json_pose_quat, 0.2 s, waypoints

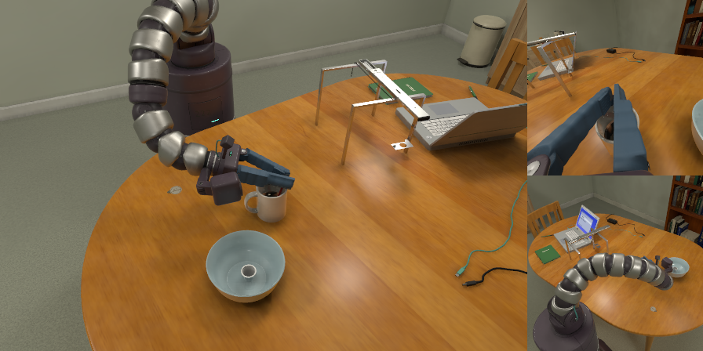R 692 60 123, 44 86 -25, 89 -46 0, 4. Camera 1309 -277 786, -68 29 -68, 40 92 0
{"arm": {"position": [0.692, 0.060, 0.123], "rotation": [0.321, -0.674, -0.411, -0.523], "gripper": 0.004}}

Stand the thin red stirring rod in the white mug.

{"arm": {"position": [0.692, 0.059, 0.124], "gripper": 0.000}}
